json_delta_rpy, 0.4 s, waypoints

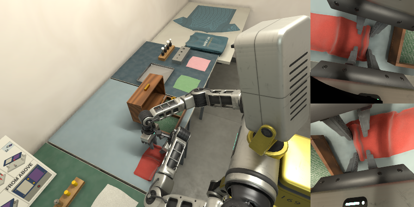R 468 -47 14, -14 5 -99, 0 100 5, 25. L 407 -47 16, 46 4 -89, 0 -100 -5, 27. Base. Camera 159 388 910, 36 -58 -73, -88 -47 -6

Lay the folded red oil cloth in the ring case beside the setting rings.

{"right": {"position": {"x": -0.3, "y": 5.1, "z": -2.0}, "rotation": {"roll": 0.7, "pitch": 0.1, "yaw": 0.2}, "grip": 0.16}, "left": {"position": {"x": 0.3, "y": 4.8, "z": -3.0}, "rotation": {"roll": 0.4, "pitch": 0.3, "yaw": 0.5}, "grip": 0.16}}
